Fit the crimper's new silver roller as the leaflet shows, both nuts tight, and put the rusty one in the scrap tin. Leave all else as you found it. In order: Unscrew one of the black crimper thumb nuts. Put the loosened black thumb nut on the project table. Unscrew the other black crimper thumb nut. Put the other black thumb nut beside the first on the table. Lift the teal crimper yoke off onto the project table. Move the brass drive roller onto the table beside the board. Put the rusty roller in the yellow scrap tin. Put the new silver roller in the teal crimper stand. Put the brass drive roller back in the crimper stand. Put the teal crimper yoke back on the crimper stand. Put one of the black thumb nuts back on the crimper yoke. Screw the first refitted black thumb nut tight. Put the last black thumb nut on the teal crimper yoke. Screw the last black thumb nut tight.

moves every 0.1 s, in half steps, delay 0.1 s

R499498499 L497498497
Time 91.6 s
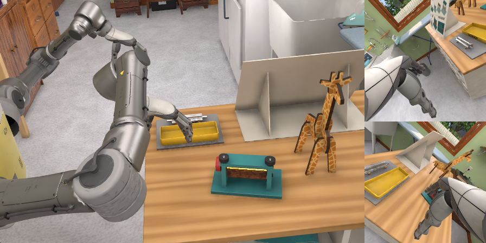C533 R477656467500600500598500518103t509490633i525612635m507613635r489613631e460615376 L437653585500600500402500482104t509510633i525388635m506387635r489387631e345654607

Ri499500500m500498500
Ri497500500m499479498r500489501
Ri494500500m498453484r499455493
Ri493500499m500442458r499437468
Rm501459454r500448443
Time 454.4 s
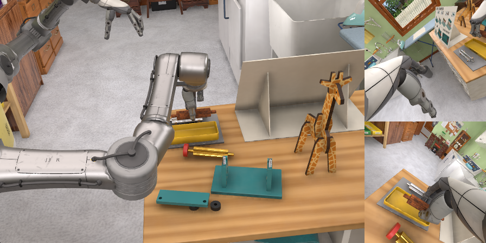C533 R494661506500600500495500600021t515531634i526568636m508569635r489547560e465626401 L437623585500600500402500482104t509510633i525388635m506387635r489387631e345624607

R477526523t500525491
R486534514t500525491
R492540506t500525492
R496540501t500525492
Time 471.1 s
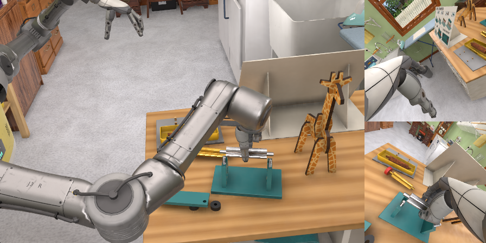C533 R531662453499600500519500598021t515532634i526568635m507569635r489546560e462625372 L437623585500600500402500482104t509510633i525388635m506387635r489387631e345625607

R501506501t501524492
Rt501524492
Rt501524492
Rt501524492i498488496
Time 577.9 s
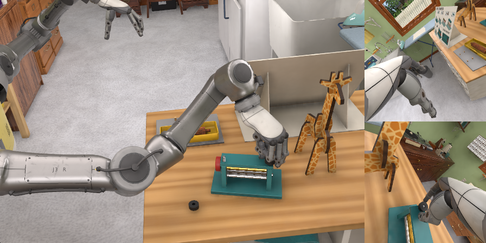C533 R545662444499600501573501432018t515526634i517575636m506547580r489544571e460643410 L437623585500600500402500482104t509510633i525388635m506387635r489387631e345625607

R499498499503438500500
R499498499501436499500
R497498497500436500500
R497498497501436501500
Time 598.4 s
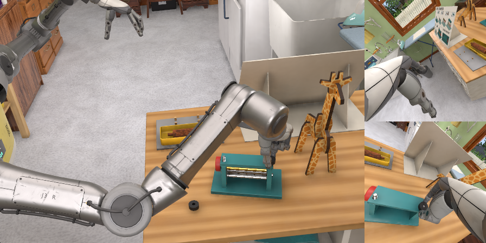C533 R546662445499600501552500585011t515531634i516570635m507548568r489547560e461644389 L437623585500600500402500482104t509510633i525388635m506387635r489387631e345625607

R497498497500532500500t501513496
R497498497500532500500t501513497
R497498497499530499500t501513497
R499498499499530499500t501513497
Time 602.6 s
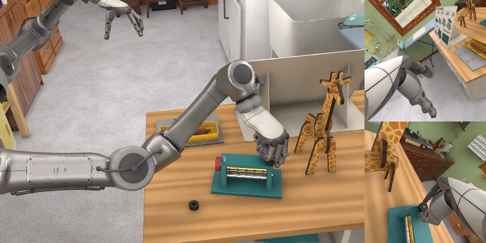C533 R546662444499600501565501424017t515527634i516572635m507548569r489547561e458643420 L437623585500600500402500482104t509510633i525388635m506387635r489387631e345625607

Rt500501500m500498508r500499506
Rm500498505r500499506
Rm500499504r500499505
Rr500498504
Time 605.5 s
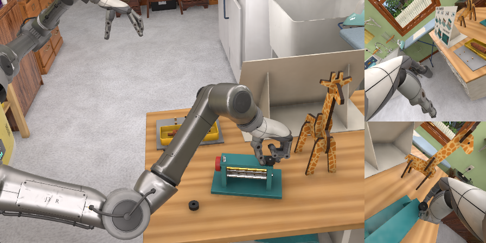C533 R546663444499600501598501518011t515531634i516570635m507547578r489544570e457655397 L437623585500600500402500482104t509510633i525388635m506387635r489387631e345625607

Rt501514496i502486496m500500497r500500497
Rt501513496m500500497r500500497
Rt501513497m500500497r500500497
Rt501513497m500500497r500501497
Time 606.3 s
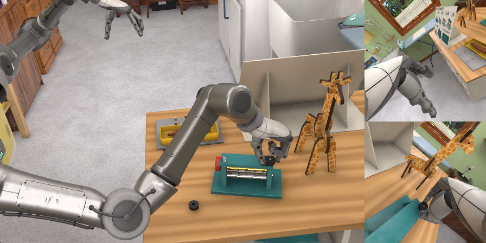C533 R546663444499600501598501518011t515531634i516570635m507547570r489545562e457655397 L437623585500600500402500482104t509510633i525388635m506387635r489387631e345625607

Rt501513497
Rt501513497r499501499
Rt501513497
Rt501513496
R497498497500514500500t501513496
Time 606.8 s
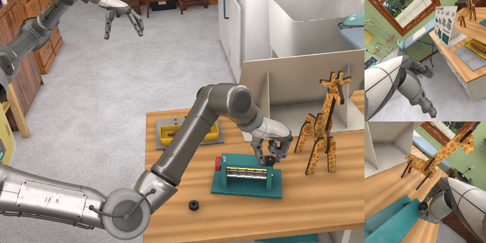C533 R546663444499600501598501518011t515531634i516570635m507548568r488546560e457655397 L437623585500600500402500482104t509510633i525388635m506387635r489387631e345625607

R497498497500538500500t501513496
R499498499499556501500t501513497
R499498499499564501500t501513497
R499498499499564499500t501513497
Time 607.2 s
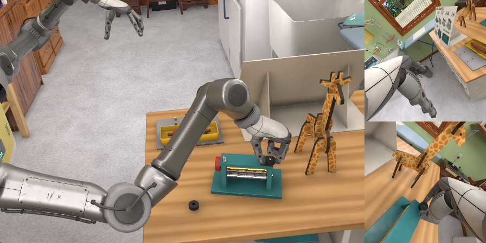C533 R546663444498600502599502483011t515531634i516569635m507548568r488546560e457654404 L437623585500600500402500482104t509510633i525388635m506387635r489387631e345625607

R497498497499564499500t501514496
R497498497497564500500t501514496
R499498499499564501500t501514496
R499496499499564501500t501514496
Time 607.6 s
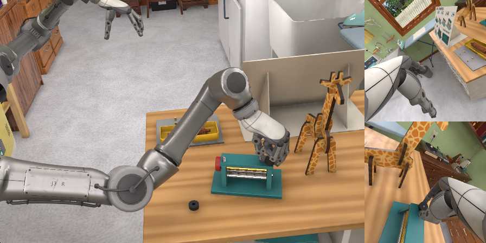C533 R546663444499600502580502441011t515531634i516569635m507548568r488546560e457649415 L437623585500600500402500482104t509510633i525388635m506387635r489387631e345625607

R497496497497550500500t501514496
R497498497499526499500t501514496
Rt501515496
Rt501514496
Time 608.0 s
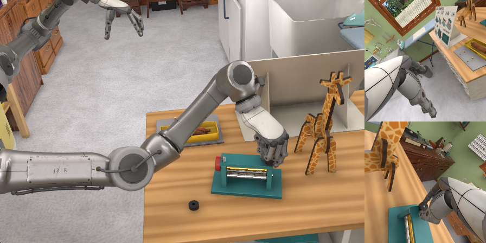C533 R545663444499600502565502424011t515531634i516569635m507548568r488546560e458644421 L437623585500600500402500482104t509510633i525388635m506387635r489387631e345624607

Rt501514496
Rt501507498i501493498
Rt500501500i500499500
R497498497t500499500i500501500
hold
Rt500499500i500501500
Ri500501500
Rt500498500i500502500
Rt500499500
Rm500500502r500499502
Ri500501500m500499506r500499505
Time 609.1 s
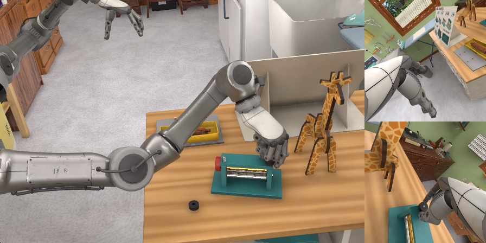C533 R545663444499600501565502424016t515527634i516573635m507548568r488546560e458644421 L437623585500600500402500482104t509510633i525388635m506387635r489387631e345625607

Rm500500506r501499506
Rm500497505r501499506
Rm500498505r500499505
Rr500499504
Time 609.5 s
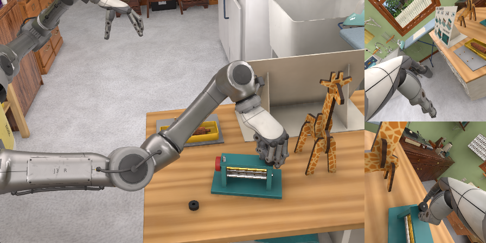C533 R545663444499600501565502424016t515527634i516574635m507546575r489544567e458644421 L437623585500600500402500482104t509510633i525388635m506387635r489387631e345625607

R497498497500486500500r500499503
R499498499500462500500m500501502
R497500497503444500500
R497500497503438500500
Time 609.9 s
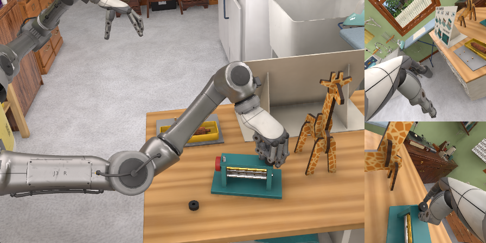C533 R545663445499600501577502437016t515527634i516574635m507546578r489543571e457649416 L437623585500600500402500482104t509510633i525388635m506387635r489387631e345625607

R499498496501436499500m500501502
R499498499501436499500
R497498497503436500500
R499498496503436500500
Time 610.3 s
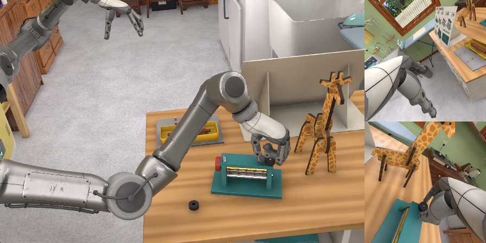C533 R545663445499600501598501478016t515527634i516574635m507547580r489543571e456655406 L437623585500600500402500482104t509510633i525388635m506387635r489387631e345625607

R497500497503436500500
R497498497503436500500
R499498496503436500500
R500498497503438500500
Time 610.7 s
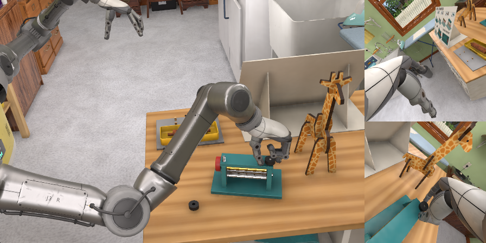C533 R545663444498600500597502525016t515527634i516574635m507547580r489543571e457655398 L437623585500600500402500482104t509510633i525388635m506387635r489387631e345625607

R500498497503438500500
R499498499503436500500
R497496497503436500500
R497498497503436500500
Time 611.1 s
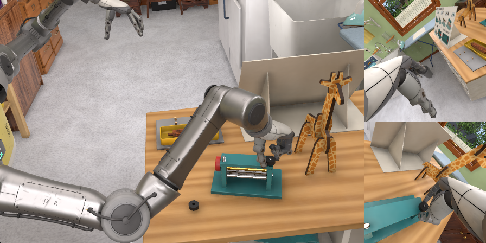C533 R546663445498600500576501565016t515527634i516574635m507547580r489543571e459651393 L437623585500600500402500482104t509510633i525388635m506387635r489387631e345625607

R499496499503436500500
R499498499503438500500
R497496500503450500500
R494496500501474501500
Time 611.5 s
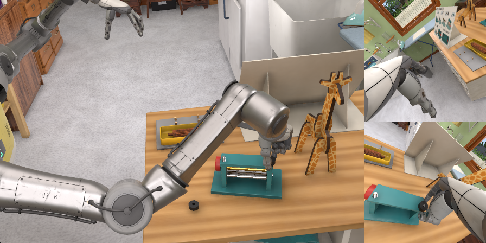C533 R546663444499600500540500592017t515527634i515576636m507547580r489543571e462641393 L437623585500600500402500482104t509510633i525388635m506387635r489387631e345625607

hold
R493496499500506500500i501497499
Ri502496499
hold
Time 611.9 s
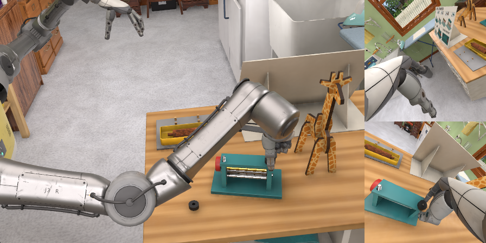C533 R547663444499600500537501593017t515527634i515576635m507547580r489543571e462640393 L437623585500600500402500482104t509510633i525388635m506387635r489387631e345625607

Ri502495500
Ri499500500
Rt499495500i499506500
R499498496500504500500t499492500i499511500
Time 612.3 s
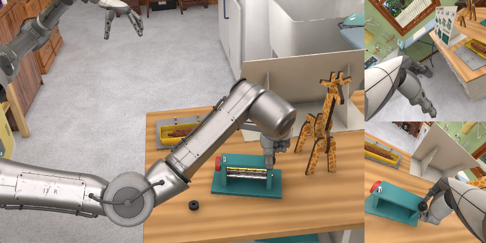C533 R546663444499600500537501593016t515527634i517573635m507547580r489543571e462640394 L437623585500600500402500482104t509510633i525388635m506387635r489387631e345625607

R497498497501508499500t499491500i500511500
R496498499501510499500i500506500
R496498499500508500500
R497498497500508500500
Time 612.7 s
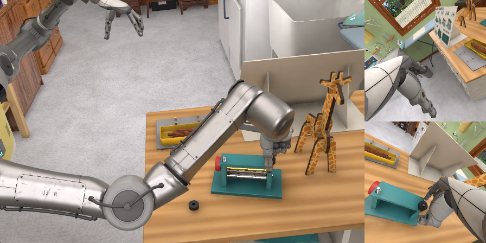C533 R546662444499600501542500591031t513518634i516584635m507547580r489543571e462642393 L437623585500600500402500482104t509510633i525388635m506387635r489387631e345625607

R497500497500508500500
R497500497500508500500
R496498499500508500500
R497498497500506500500
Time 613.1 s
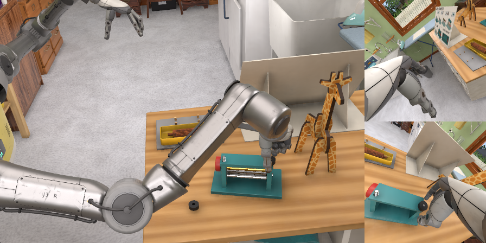C533 R546663444499600500547500588031t513518634i516584635m507547580r489543571e461644392 L437623585500600500402500482104t509510633i525388635m506387635r489387631e345625607

hold
R499498499500502500500
hold
hold
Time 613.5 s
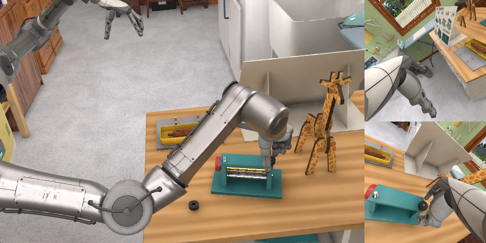C533 R546663444499600500549500587031t513518634i516584635m507547580r489543571e461645392 L437623585500600500402500482104t509510633i525388635m506387635r489387631e345625607

R497498497
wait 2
R497498497500494500500
R497498497500482500500
R497498497500472500500
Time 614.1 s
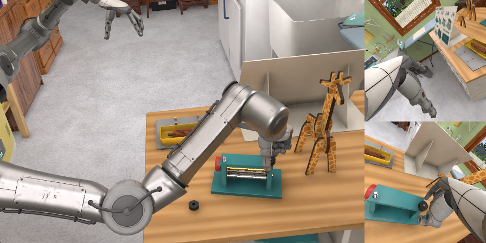C533 R546663444499600500546500589031t513518634i516584635m507547580r489543571e461643392 L437623585500600500402500482104t509510633i525388635m506387635r489387631e345625607

R496498499500474500500
hold
R497498500
hold
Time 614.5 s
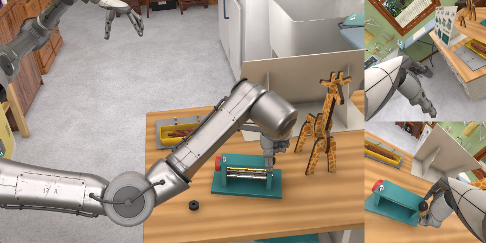C533 R546663444499600500533501594031t513518634i516585635m507547580r489543571e462640394 L437623585500600500402500482104t509510633i525388635m506387635r489387631e345625607

R496498499
hold
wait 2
Rt501505500i500497500
Rt501507500i500495500
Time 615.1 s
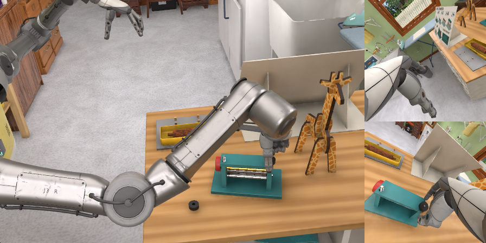C533 R546663445499600500534501594031t513518634i516584635m507547580r489543571e462640394 L437623585500600500402500482104t509510633i525388635m506387635r489387631e345625607

hold
Rt501504500i500496500
Rt501503500i500496500
Ri500496500
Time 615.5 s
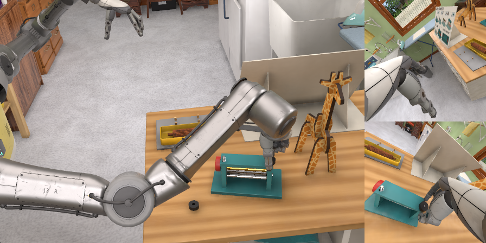C533 R546663445499600500534501594021t514525634i516579635m507547580r489543571e462640393 L437623585500600500402500482104t509510633i525388635m506387635r489387631e345625607

Rt501503500i500496500
Rt501503500i500496500
Rt501504500i500496500
Rt501504500i500496500
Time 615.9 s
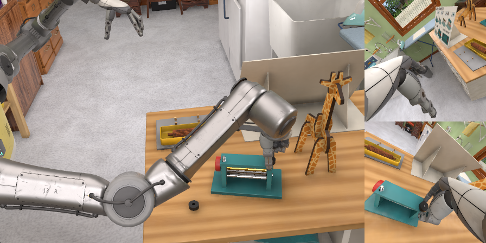C533 R546663445499600500534501594015t515528634i516574635m507547580r489543571e462640393 L437623585500600500402500482104t509510633i525388635m506387635r489387631e345625607

Ri500496500
Rt501503500i499500500
Rt500501499i500497499
Rt500507498i501492498m500500498r500500498
Rt501512497i502487497m500500496r500500497
Rt501513497i502486497r500500497
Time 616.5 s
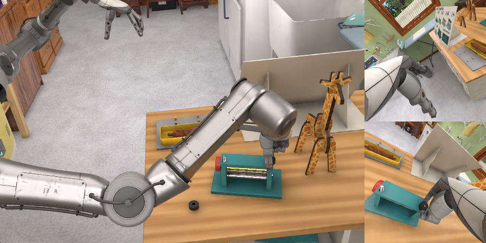C533 R546663445499600500534501594010t516532634i516571635m507547578r489543569e462640394 L437623585500600500402500482104t509510633i525388635m506387635r489387631e345625607

Rt501513497m500500496r500500497
Rt501513496i502487496m500500497r500500497
Rt501513497m500500497r500500497
Rt501513497m500500497r500501497
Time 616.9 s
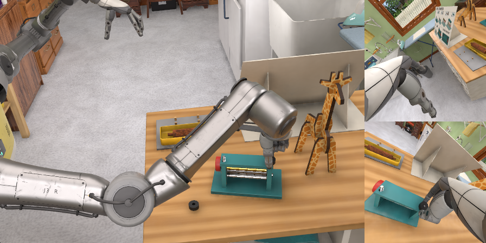C533 R546663445499600500534501594010t516532634i517571635m507547574r489543566e462640394 L437623585500600500402500482104t509510633i525388635m506387635r489387631e345625607

Rt501513496m500500497r500501497
Rt501513496m500500497r500501497
Rt501513496m500500497
Rt501513496m500501497r500501498
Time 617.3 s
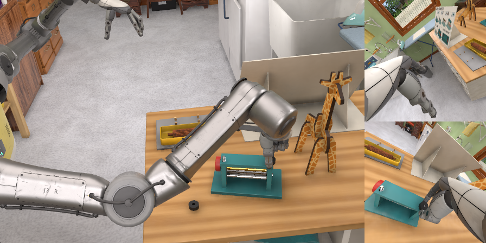C533 R546663445499600500534501594010t516532634i517571635m507547570r489544562e462640394 L437623585500600500402500482104t509510633i525388635m506387635r489387631e345625607

R497498497501502499500t501513496
R497498497500528500500t501513496r500502499
R497498497500558500500t501513496m500501499
R496498499500572500500t501512497
